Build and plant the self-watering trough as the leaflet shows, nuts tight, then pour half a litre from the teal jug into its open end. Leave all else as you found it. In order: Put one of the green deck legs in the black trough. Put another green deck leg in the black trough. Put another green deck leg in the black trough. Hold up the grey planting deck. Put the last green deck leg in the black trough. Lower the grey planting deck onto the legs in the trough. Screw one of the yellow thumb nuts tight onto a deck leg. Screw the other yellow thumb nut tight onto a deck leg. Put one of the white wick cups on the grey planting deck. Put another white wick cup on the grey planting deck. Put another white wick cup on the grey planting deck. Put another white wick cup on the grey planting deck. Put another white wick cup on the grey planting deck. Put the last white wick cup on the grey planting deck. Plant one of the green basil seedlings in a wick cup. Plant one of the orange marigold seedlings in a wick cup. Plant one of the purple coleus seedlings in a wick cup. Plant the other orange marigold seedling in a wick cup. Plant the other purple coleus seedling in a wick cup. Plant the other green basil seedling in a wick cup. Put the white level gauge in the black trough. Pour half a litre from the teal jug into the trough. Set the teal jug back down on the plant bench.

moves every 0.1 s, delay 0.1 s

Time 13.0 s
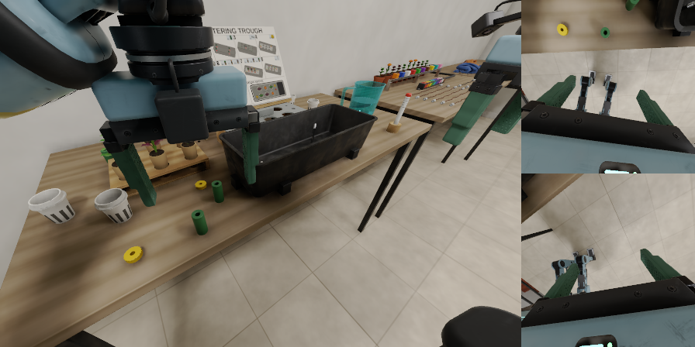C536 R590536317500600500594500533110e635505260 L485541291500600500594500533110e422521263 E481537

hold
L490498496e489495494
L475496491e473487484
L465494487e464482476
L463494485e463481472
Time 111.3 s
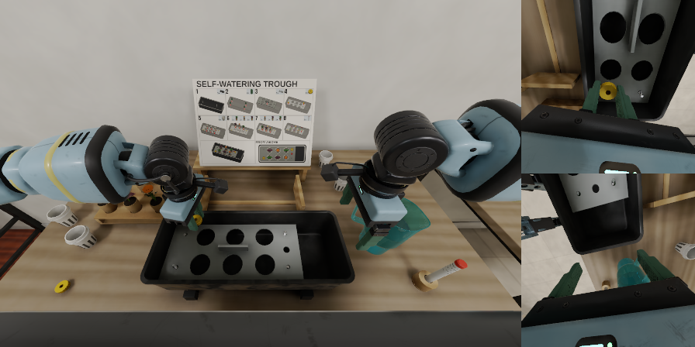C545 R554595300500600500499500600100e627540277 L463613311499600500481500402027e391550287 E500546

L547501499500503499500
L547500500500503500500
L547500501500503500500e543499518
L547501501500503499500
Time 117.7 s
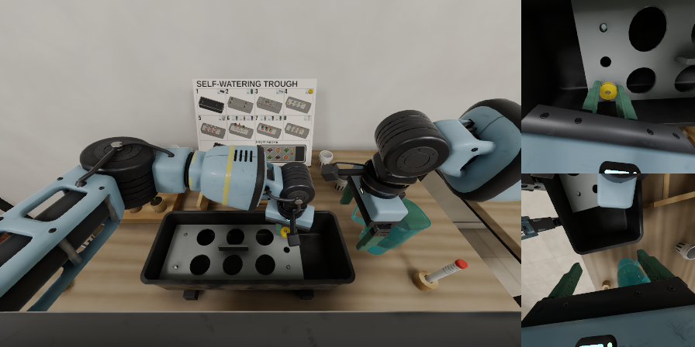C545 R554595300500600500499500600100e628540277 L521629311499600500406500534027e446557303 E500546

L501502501500539500500
L501502501500539500500
L501502501500538499500
L501502500500538499500
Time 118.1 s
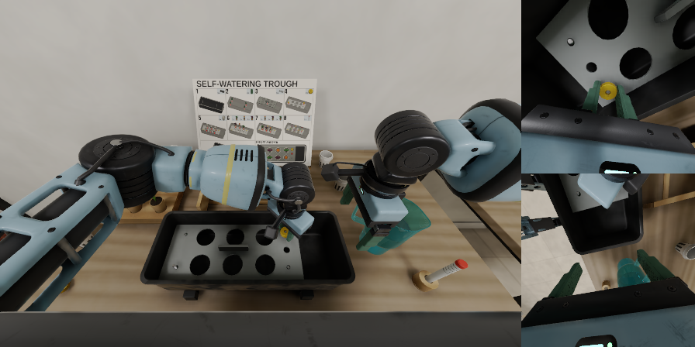C545 R554595300500600500499500600100e628540277 L521629311499600500439499579027e446556303 E500546

L502502500500538500500e502496500
L502502500500536500500
L502502500500523500500
hold
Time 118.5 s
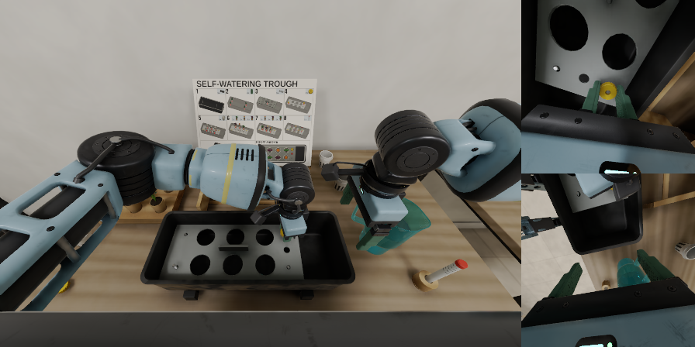C545 R554595300500600500499500600100e628540277 L521629311499600501488499599027e447555303 E500546

L502502500499502500500
hold
hold
L501502500500516500500
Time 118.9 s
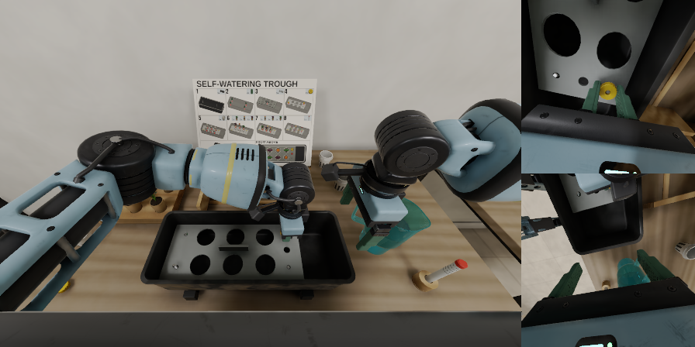C545 R554595300500600500499500600100e628540277 L521629311499600500496499600027e447555303 E500546

L501502499500532500500
L501502499499538500500
L501502499499539500500
L501502499499539500500
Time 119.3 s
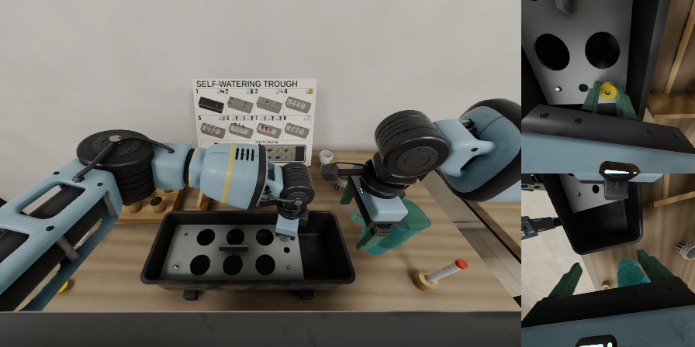C545 R554595300500600500499500600100e627540277 L521629311500600501532499595027e447554303 E500546

L501502499499539500500
L501502499499539500500
L501502499499540500500
L501502499499540500500
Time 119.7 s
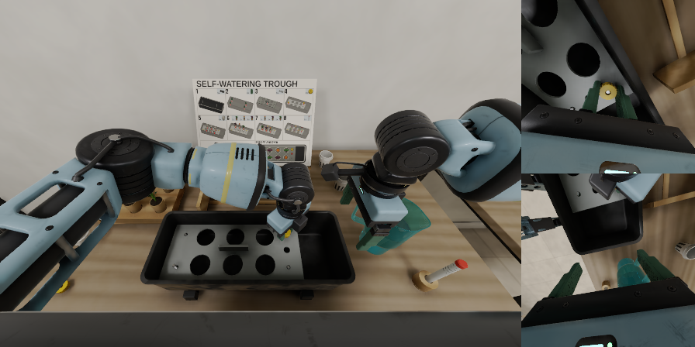C545 R554595300500600500499500600100e627540277 L521629311500600501578499563027e447554303 E500546

L501502499499539501500
L501502499500539501500
L501502499500539500500
L501502499500539501500e503496500
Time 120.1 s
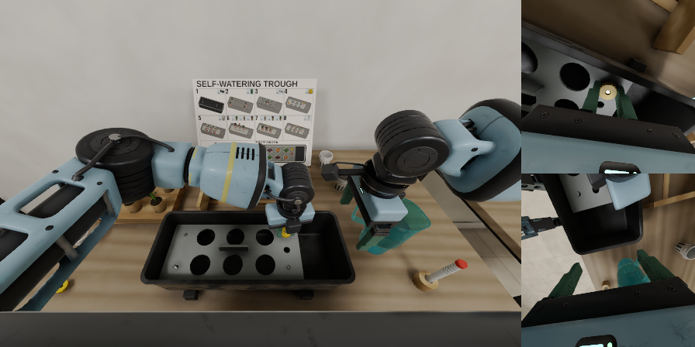C545 R554595300500600500499500600100e628540277 L521629311500600501599500511027e447554303 E500546

L501503499500539501500
L501503499500539501500
L501503499500539501500
L501503499500539501500
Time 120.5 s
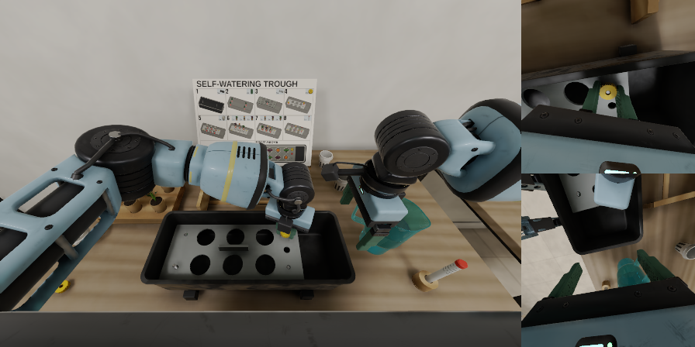C545 R554595300500600500499500600100e628540277 L521629311500600500590500455027e447552303 E500546

L500503499500539501500
L500503499500539501500
L500503499500537501500
L500503500500524500500
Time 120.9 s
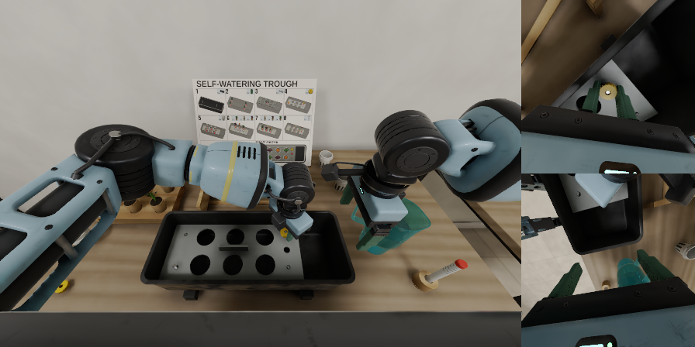C545 R554595300500600500499500600100e627540277 L521629311500600500551500414027e447552303 E500546

hold
hold
hold
L499502500500501500515
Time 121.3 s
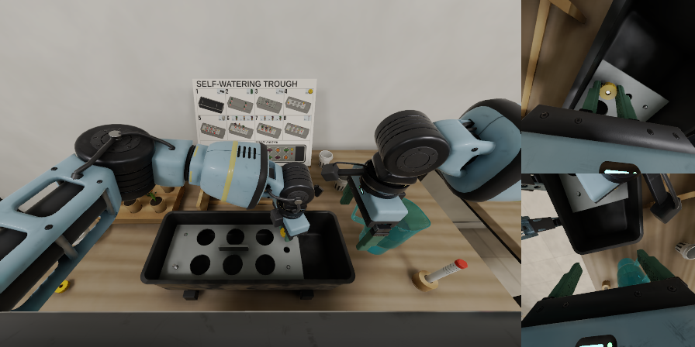C545 R554595300500600500499500600100e627540277 L521629311500600500533500405027e447552303 E500546

L499502499500497501509
L500502500500478501500
L501500500500457500500
L500500500500448500500
